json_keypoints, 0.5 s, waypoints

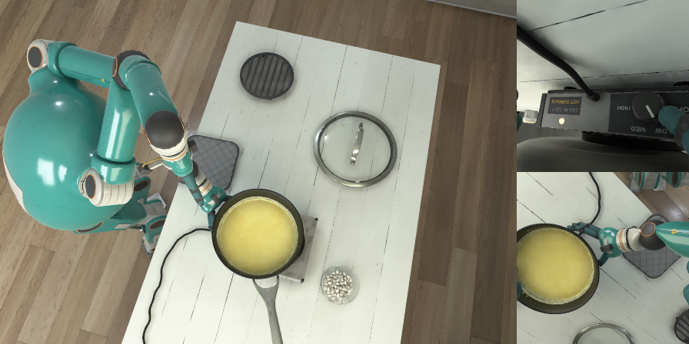R 247 -363 436, 0 0 -100, 0 100 0, 126, tips 0 -75 146, 12 74 147, -12 74 147. L 318 -431 45, 24 -79 -56, 95 31 -4, 111, tips 0 54 146, 12 -74 147, -12 -74 147. Camera 222 -761 1386, 17 31 -93, 87 -50 -1
{"right": {"points": [246.6, -363.4, 555.9, 246.7, -436.5, 436.0, 246.6, -290.4, 435.9], "thumb": [0.0, -74.9, 145.6], "index": [11.5, 73.6, 146.7], "middle": [-11.5, 73.6, 146.7]}, "left": {"points": [289.4, -335.8, 112.5, 380.1, -410.5, 42.8, 256.1, -451.6, 48.0], "thumb": [0.0, 53.8, 145.8], "index": [11.5, -74.1, 146.5], "middle": [-11.5, -74.1, 146.6]}}

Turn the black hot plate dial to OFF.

{"right": {"points": [246.4, -363.7, 555.9, 246.4, -436.7, 435.9, 246.4, -290.6, 435.9]}, "left": {"points": [290.5, -335.5, 109.6, 371.9, -413.4, 40.1, 266.0, -448.2, 44.7], "thumb": [0.0, 44.3, 146.7]}}
